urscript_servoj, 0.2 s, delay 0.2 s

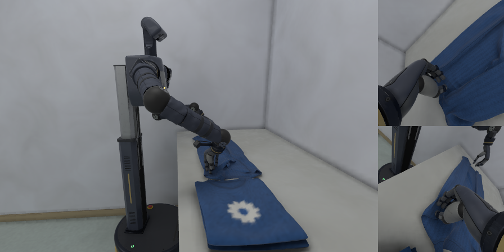R joints 52 63 -88 89 116 -58 -102, 388 -291 18, -1 2 -100, -32 95 2, 13, tips 15 32 124, 21 60 126, 4 61 125, -12 61 122, -27 64 109. L joints -19 19 -6 128 2 -71 23, 389 242 54, 2 0 -100, -100 -9 -2, 13, tips 15 -33 125, 22 -61 125, 4 -61 126, -13 -62 122, -28 -63 109. Torso joints 802. Base. Camera 378 -1178 447, -9 97 -23, 100 9 -2
servoj([0.9118, 1.0927, -1.5391, 1.5535, 2.0326, -1.0152, -1.7759]) # right
rq_move(220) # right
set_thumb([0.015, 0.032, 0.124]) # right
set_index([0.021, 0.060, 0.126]) # right
set_middle([0.004, 0.061, 0.125]) # right
set_ring([-0.012, 0.061, 0.122]) # right
set_little([-0.027, 0.064, 0.109]) # right
servoj([-0.3251, 0.3340, -0.1094, 2.2350, 0.0386, -1.2325, 0.3964]) # left
rq_move(220) # left
set_thumb([0.015, -0.033, 0.125]) # left
set_index([0.022, -0.061, 0.125]) # left
set_middle([0.004, -0.061, 0.126]) # left
set_ring([-0.013, -0.062, 0.122]) # left
set_little([-0.028, -0.063, 0.109]) # left
set_torso([0.802])
set_base([0.000, 0.000, 0.0000])

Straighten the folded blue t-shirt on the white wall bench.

servoj([0.9104, 1.0913, -1.5392, 1.5503, 2.0338, -1.0151, -1.7785]) # right
rq_move(215) # right
set_thumb([0.015, 0.031, 0.125]) # right
set_index([0.021, 0.061, 0.125]) # right
servoj([-0.1404, 0.4189, -0.1201, 2.0804, 0.2336, -1.2132, 0.2755]) # left
rq_move(219) # left
set_middle([0.004, -0.061, 0.125]) # left
set_base([0.000, 0.000, 0.0001])
